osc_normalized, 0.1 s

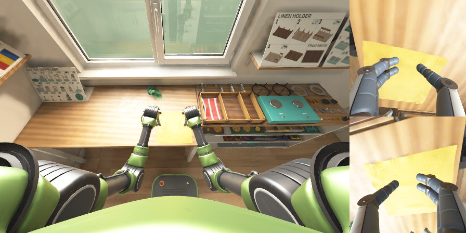R 548 -93 863, 1 5 -100, -99 12 0, 36, tips 0 -28 146, 12 26 146, -12 26 147. L 550 128 866, 1 -5 -100, 100 8 0, 36, tips 0 27 145, 12 -26 146, -12 -26 146. Base. Head 0 58. Camera 104 0 1651, 53 0 -85, 0 -100 0

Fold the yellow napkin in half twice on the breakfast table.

[-0.070, -0.004, -0.036, -0.017, -0.040, 0.021, 0.42, 0.000, 0.000, 0.000, 0.000, 0.000, 0.000, 0.000, 0.000, 0.000, -0.071, -0.021, -0.036, 0.017, -0.051, -0.003, 0.42, 0.000, 0.000, 0.000, 0.000, 0.000, 0.000, 0.000, 0.000, 0.000, 0.000, 0.000, 0.000, 0.000, 0.000]
